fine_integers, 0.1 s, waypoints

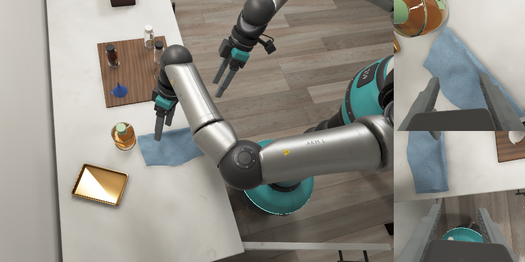R 386 121 128, 6 39 -92, 52 -80 -30, 50. L 455 294 69, -5 31 -95, 8 -95 -31, 54. Camera 283 554 765, 12 -40 -91, -86 -50 11
38589,12110,12784,-26618,-7335,-2354,4959,45486,29428,6905,-28205,-1208,575,5419

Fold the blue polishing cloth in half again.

38527,10911,13849,-27194,-7069,-2267,5159,44667,29427,6843,-28664,449,488,5569
